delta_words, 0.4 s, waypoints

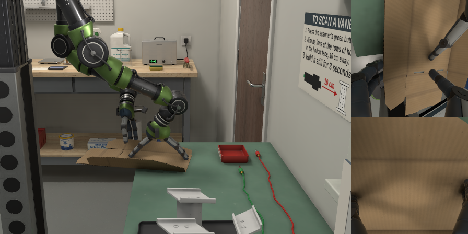R -60 580 1403, 1 100 0, 100 -1 -6, 126, tips 0 -105 125, 12 103 128, -12 103 128. L -181 536 1494, 10 91 -40, -17 -38 -91, 86, tips 0 49 145, 12 -55 146, -12 -53 147. Base. Camera 1397, 0 28 96, 100 0 0

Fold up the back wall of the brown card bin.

R left 4 down 10 near 1 tipleft 1t500506504i500496502m500496503 L left 3 up 32 near 48 tipaway 5 tipright 1 close 16t500500500i500511500m500507500 B500500500
